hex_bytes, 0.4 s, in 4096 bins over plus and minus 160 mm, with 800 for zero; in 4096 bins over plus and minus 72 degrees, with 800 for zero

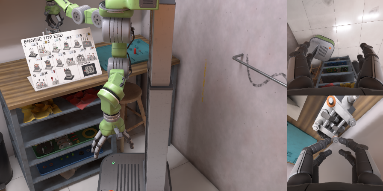R -560 753 2007, 4 99 17, -97 -1 24, 19, tips 18 -17 147, 18 17 147, -18 18 147, -18 -17 146. L -101 857 942, 0 100 0, -92 0 -40, 126, tips 18 74 147, 18 -74 147, -18 -74 147, -18 74 147. Base. Camera 1782, 1 54 84, 100 -2 0

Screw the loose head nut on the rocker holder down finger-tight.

83E8997F47247FD312DA3800800800800800800800800800800800800800800800800800800000800800800800800800800800800800800800800800800
